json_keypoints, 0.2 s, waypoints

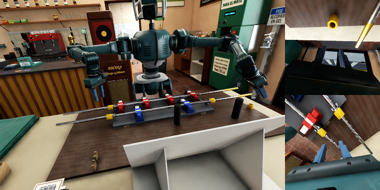R 368 -400 135, 1 -1 -100, 84 -54 1, 41. L 539 462 98, 19 54 -82, -95 32 0, 41. Base. Camera 1056 -256 438, -90 13 -43, 18 98 -7
{"right": {"points": [366.9, -399.2, 254.9, 341.8, -383.4, 134.6, 393.6, -416.5, 135.1]}, "left": {"points": [516.7, 396.7, 196.1, 510.1, 471.9, 97.9, 568.1, 452.2, 98.0]}, "base": [0.0, 0.0, 0.000]}

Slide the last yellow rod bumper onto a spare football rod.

{"right": {"points": [366.9, -399.1, 254.9, 341.8, -383.3, 134.7, 393.6, -416.4, 135.2]}, "left": {"points": [516.5, 391.0, 191.0, 512.9, 460.6, 89.7, 564.4, 443.7, 90.8]}}
